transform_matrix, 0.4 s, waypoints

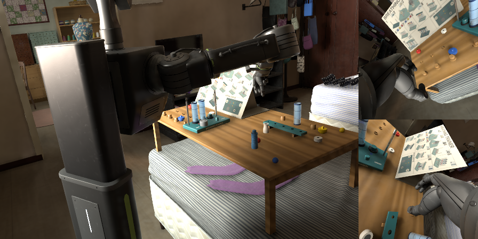R 625 -262 369, 7 -9 -99, 80 60 0, 47, tips 13 9 105, 20 69 105, 5 69 105, -9 34 55, -18 33 50. L 541 276 351, 0 0 -100, -94 34 0, 24, tips 13 -14 90, 13 -64 91, 5 -37 62, -8 -34 56, -18 -33 50. Base. Camera -618 -662 698, 79 53 -31, 53 -84 -10
right matrix: -0.593 0.803 0.065 0.625 0.798 0.597 -0.089 -0.262 -0.110 0.000 -0.994 0.369; gripper: 0.047; thumb: 0.013 0.009 0.105; index: 0.020 0.069 0.105; middle: 0.005 0.069 0.105; ring: -0.009 0.034 0.055; little: -0.018 0.033 0.050
left matrix: -0.339 -0.941 -0.001 0.541 -0.941 0.339 0.000 0.276 0.000 0.001 -1.000 0.351; gripper: 0.024; thumb: 0.013 -0.014 0.090; index: 0.013 -0.064 0.091; middle: 0.005 -0.037 0.062; ring: -0.008 -0.034 0.056; little: -0.018 -0.033 0.050
base: 0.000 0.000 0.000

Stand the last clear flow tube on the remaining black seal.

right matrix: -0.651 0.751 0.113 0.665 0.740 0.661 -0.125 -0.407 -0.168 0.002 -0.986 0.338; little: -0.017 0.033 0.049
left thumb: 0.013 -0.014 0.091
